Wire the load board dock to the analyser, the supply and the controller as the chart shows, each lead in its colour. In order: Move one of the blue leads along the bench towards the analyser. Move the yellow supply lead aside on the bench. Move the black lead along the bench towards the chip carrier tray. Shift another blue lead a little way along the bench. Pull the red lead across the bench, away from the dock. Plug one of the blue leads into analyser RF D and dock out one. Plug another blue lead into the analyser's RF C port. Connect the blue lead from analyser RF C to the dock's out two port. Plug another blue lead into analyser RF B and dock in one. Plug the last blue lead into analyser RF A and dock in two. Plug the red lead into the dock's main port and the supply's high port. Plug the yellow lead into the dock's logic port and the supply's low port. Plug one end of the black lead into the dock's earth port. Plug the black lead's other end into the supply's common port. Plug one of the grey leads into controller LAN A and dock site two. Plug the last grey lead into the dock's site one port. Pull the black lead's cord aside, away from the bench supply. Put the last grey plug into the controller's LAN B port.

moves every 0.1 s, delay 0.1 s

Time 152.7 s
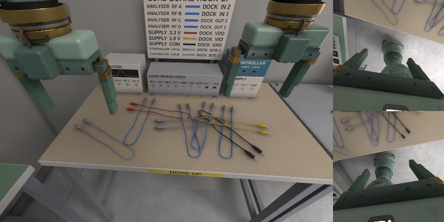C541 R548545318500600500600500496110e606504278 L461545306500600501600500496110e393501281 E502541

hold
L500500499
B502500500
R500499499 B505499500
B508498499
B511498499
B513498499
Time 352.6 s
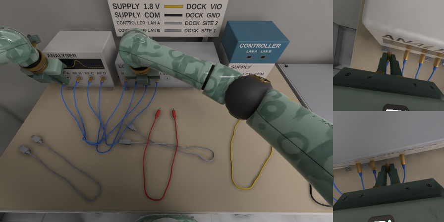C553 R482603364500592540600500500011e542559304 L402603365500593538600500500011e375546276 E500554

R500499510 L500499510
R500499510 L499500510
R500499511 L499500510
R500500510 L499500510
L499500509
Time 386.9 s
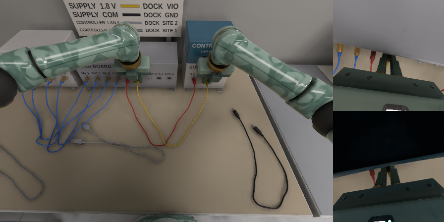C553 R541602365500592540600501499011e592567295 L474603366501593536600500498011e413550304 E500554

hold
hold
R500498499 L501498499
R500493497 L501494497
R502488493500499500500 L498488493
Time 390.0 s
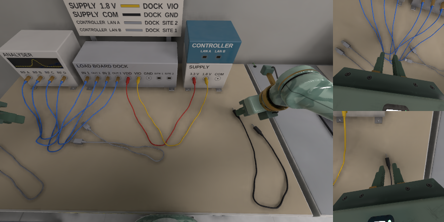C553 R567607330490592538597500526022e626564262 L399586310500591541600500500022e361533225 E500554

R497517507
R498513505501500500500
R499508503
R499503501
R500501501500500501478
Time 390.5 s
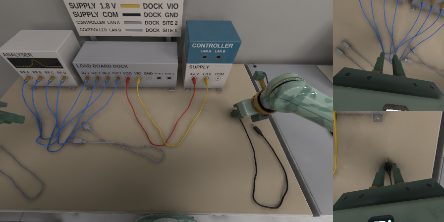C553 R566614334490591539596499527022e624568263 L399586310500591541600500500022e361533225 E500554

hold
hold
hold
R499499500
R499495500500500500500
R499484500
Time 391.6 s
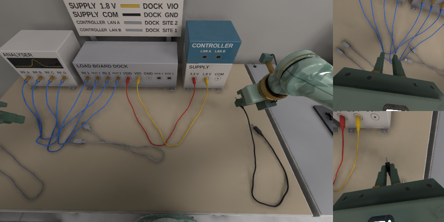C553 R563600335489591540596500526012e624563267 L399586310500591541600500500022e361533225 E500554

R451486513500505499500
R442495515500506499500
R437500516500506500500
R436501516501506500500e442505538
R435501516501506500500e439503533
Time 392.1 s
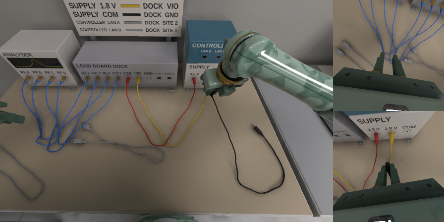C553 R535594343494591540599500516012e604564289 L399586310500591541600500500022e361533225 E500554

R435501516501506500500e437500528
R436502516501506501500e436498522
R436502516501506501500e435496515
R440503516501505501500e437495509
R445507515501505501500
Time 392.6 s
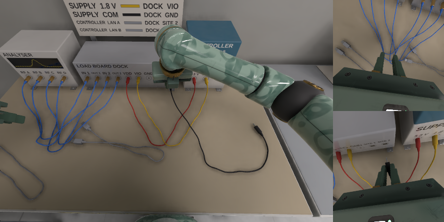C553 R501595352499591540600499505012e570563304 L399586310500591541600500500022e361533225 E500554

R456511514501504501500
R469514513501503501500
R483514510
R494512507
R499509504
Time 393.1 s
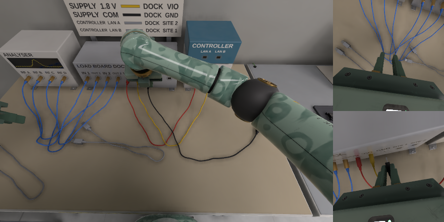C553 R484601359501591541600499499012e547561304 L399586310500591541600500500022e361533225 E500554

hold
R501501500500500500500
hold
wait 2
R499499502
R499499505499500500500
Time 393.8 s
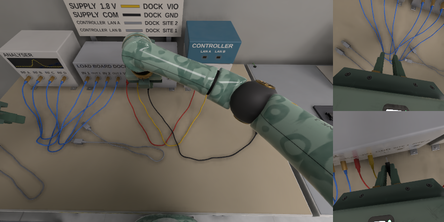C553 R484603360501591541600500499012e546562303 L399586310500591541600500500022e361533225 E500554

R499498507
R500498509
R500499510
R500500510500500501500
R500499509
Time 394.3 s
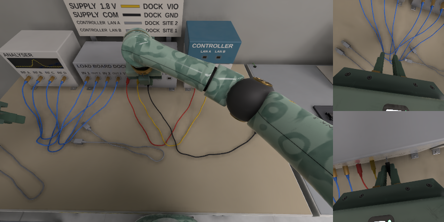C553 R484603364501592540600500499012e543560303 L399586310500591541600500500022e361533225 E500554

R500499511
R500500510
R500500511
hold
hold
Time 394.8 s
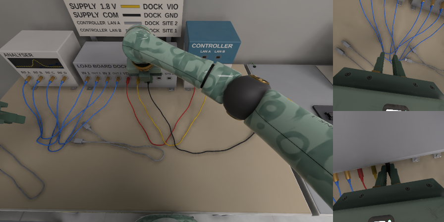C553 R483603367500592539600500499012e541559304 L399586310500591541600500500022e361533226 E500554

R500500503502500500500
R500499499
R500499498
R500499498
hold
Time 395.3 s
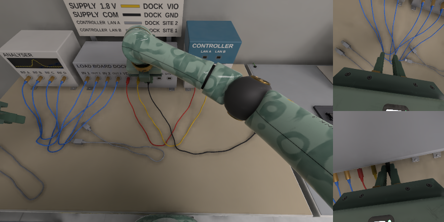C553 R484603366501592540600500498012e542560303 L399586310500591541600500500022e361533225 E500554

hold
R500499498500500500511
hold
hold
hold
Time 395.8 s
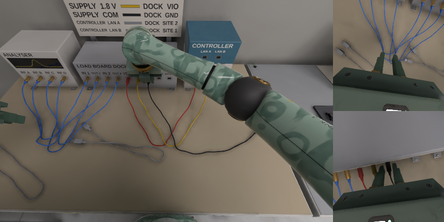C553 R483603366500592540600500499023e542560303 L399586310500591541600500500022e361533225 E500554

hold
R500496498
R501491496
R504484492500501500500
R510481489500503500500
R520482483500505500500
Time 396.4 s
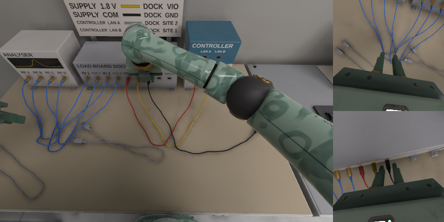C553 R484599365500592540600500498023e544559304 L399586310500591541600500500022e361533225 E500554

R532487479499508500500
R545493475499511500500e544504503
R554498473499514499500
R558502472499515499500
R559503472499516499500
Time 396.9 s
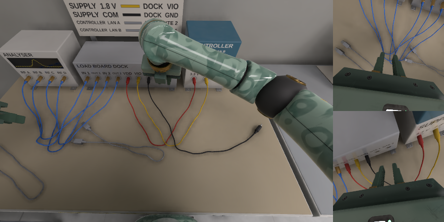C553 R499593355505591540599501485023e563561305 L399586310500591541600500500022e361533225 E500554

R560503471499516499500
R560503471499516499500
R560504471499516499500e551490484
R561504471499516499500e550491479
R561503471499516499500e549490475
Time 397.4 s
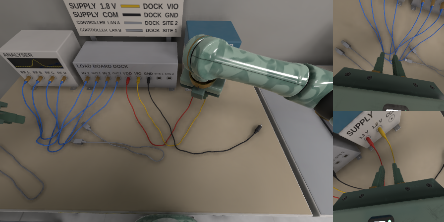C553 R533595338517591537590501456023e591557299 L399586310500591541600500500022e361533225 E500554

R560503471499516500500e548489471
R560504471499516500500e546490466
R558505472499515499500e542492463
R553508474499513499500e536496461
R545513478499511499500
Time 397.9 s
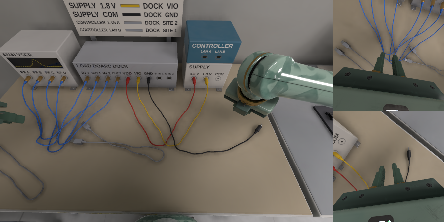C553 R563597323526591531575501434023e616553282 L399586310500591541600500500022e361533225 E500553

R533517484499508500500
R523519489499505500500
R513515493
R507511496
hold
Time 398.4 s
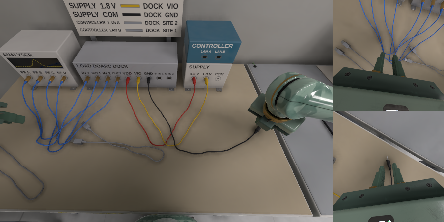C553 R579605315530592527566500425023e626554268 L399586310500591541600500500022e361533225 E500554

R501502499
hold
hold
R500504501501499499500
R500510503501498499500
R501517504501498499500
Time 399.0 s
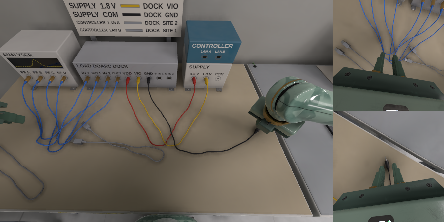C553 R580606315530591527566500425023e627555267 L399586310500591541600500500022e361533225 E500554

R502519505501498499500
R502516504
R502510503
R502505502
R502502501500500500478
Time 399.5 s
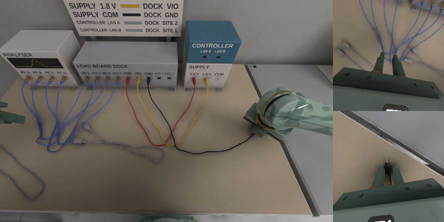C553 R580615317531591529569500427022e626559266 L399586310500591541600500500022e361533225 E500554

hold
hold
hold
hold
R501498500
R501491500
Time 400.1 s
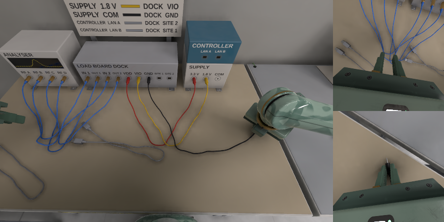C553 R581615318531591529569500427012e626559266 L399586310500591541600500500022e361533225 E500554

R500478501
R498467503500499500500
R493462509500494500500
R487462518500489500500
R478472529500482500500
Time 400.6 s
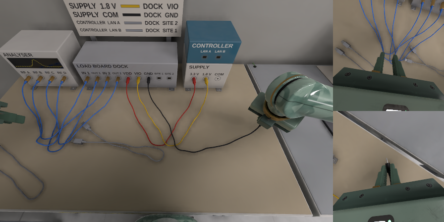C553 R579603319530591530571500430012e626554268 L399586310500591541600500500022e361533225 E500554

R470483539500476500500
R464494546499472501500
R461500550500469501500
R462505550500469501500
R466510546501472501500
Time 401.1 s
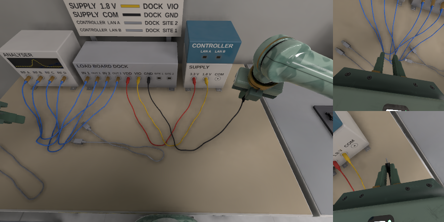C553 R566595337517591537592499461012e616556281 L399586310500591541600500500022e361533225 E500554

R475513537501479501500
R484515527501486501500
R492513516501493500500
R497511508
R500507502
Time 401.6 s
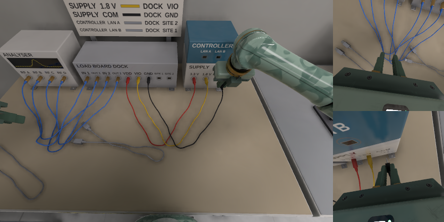C553 R553600357501592540600500498012e605564288 L399586310500591541600500500022e361533225 E500554

hold
hold
hold
R500499502499500501500
R500499505498500501500
